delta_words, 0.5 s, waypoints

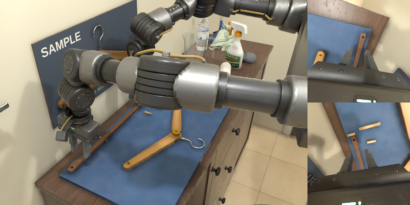R -67 597 904, -11 99 6, 86 12 -49, 36. L -218 595 627, -11 99 6, -87 -12 47, 36. Camera 675, 0 56 83, 100 0 0

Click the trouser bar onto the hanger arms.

R left 15 down 50 away 4 ccw 1 L left 10 down 40 away 4 ccw 1
